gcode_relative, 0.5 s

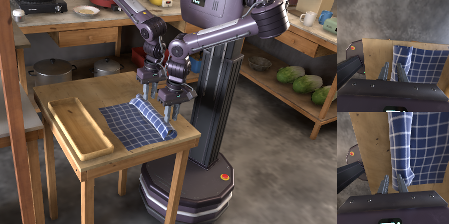R 366 -47 58, 0 0 -100, 94 -34 0, 23. L 424 109 57, 0 0 -100, 94 -34 1, 23. Camera 1340 706 774, -70 -47 -54, -61 78 12

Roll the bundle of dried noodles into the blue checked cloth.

T1 G91 G1 X17.7 Y-6.1 Z0.8
T2 G91 G1 X17.1 Y-6.4 Z0.9 A0.0 B0.0 C0.0 S22.9
